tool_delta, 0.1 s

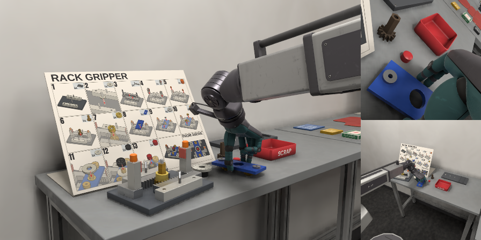R 152 256 850, 0 100 0, 66 0 76, 61, tips 15 10 122, 23 86 123, 6 85 123, -9 31 78, -18 32 70. Camera 280, 0 16 99, 100 1 0

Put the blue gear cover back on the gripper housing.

R500500500500500500494t500501500i500495500m500495500r500500499l501500500
